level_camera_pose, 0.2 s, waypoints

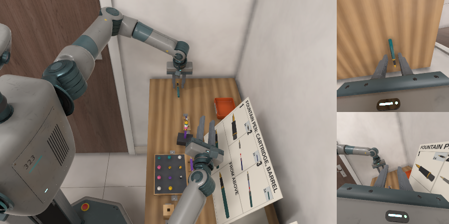R 155 752 639, 17 0 99, 89 42 -15, 32. L 62 938 1059, 0 98 18, -100 0 0, 36. Base. Camera 978, 1 74 68, 100 -1 0
R539688410517500599589542485032 L516734515500598518400500500036 B500500500

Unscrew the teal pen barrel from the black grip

L516739515500598518400500499035
